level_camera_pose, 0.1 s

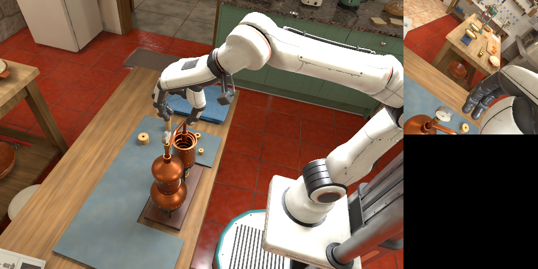R -25 506 502, -3 100 8, -95 -6 31, 40, tips 21 36 177, 34 97 178, 9 97 178, -14 57 94, -30 55 85. Base. Camera 998, 6 75 66, 100 -7 0
R494626376497600508405494531040t500500500i500500500m500500500r500500500l500500500 B500500500

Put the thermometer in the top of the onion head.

R503624382497600508405495531047t500496500i500504500m500504500
